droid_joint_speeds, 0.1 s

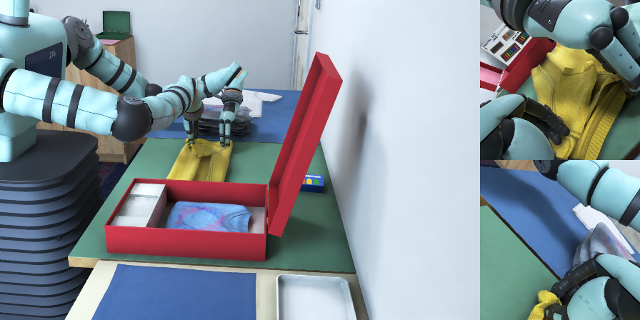R joints 86 12 -72 77 95 -60 5, 441 190 14, 0 0 -100, 0 100 0, 0, tips 12 35 103, 19 46 105, 4 47 105. L joints 46 31 -3 82 117 -122 -23, 540 199 15, 0 -10 -100, 0 100 -10, 27, tips 12 -19 105, 18 -59 105, 3 -58 105. Torso joints 180. Base. Camera 663 -1020 512, -6 91 -41, 100 7 2

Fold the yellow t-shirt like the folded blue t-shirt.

[0.00, 0.00, 0.00, 0.00, 0.00, 0.00, 0.00, 1.00, 0.000, 0.000, 0.000, 0.000, 0.000, 0.000, 0.000, 0.000, 0.000, 0.00, 0.00, 0.00, 0.00, 0.00, 0.00, 0.00, 1.00, 0.009, -0.113, -0.050, 0.000, 0.072, -0.030, 0.000, 0.043, -0.020, 0.000, 0.000, 0.000, 0.00]
